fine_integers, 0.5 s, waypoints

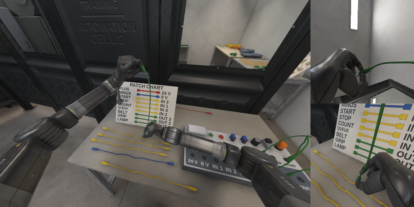R 498 60 852, 4 62 -79, 99 7 10, 9, tips 15 30 125, 15 63 125, 6 44 74, -10 40 66, -22 39 60. L 553 50 1253, 25 -93 28, 65 -6 -76, 0, tips 17 -35 106, 19 -56 108, 7 -45 63, -10 -43 56, -22 -41 51. Base. Head 0 34. Camera 107 1 1384, 79 0 -61, 0 -100 0
49842,6049,85229,-17662,-19564,-7149,883,1535,2959,12456,1521,6309,12516,633,4376,7410,-970,4032,6597,-2160,3909,5961,55286,5039,125254,3034,15160,-18568,40,1732,-3491,10595,1856,-5560,10813,656,-4504,6283,-987,-4256,5592,-2206,-4149,5116,0,0,0,-12,6014

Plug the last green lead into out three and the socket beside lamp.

49842,6016,85211,-17581,-19671,-7006,0,1489,3731,12464,1565,5757,12524,596,4362,7482,-974,4062,6562,-2109,3892,6035,55295,5013,125251,3030,15173,-18563,71,1871,-4900,9885,2238,-4061,9720,654,-4507,6276,-991,-4222,5632,-2139,-4143,5189,-10,5,2,-115,6003
